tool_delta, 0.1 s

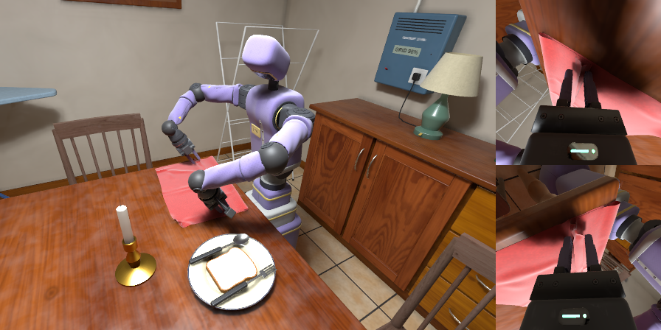R -199 571 987, 52 85 11, 74 -51 43, 20. L -50 571 672, 35 85 40, -74 51 -43, 17. Camera 596, 3 51 86, 100 -6 0

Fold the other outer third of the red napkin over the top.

R501506502517500497507 L501497500483500503510
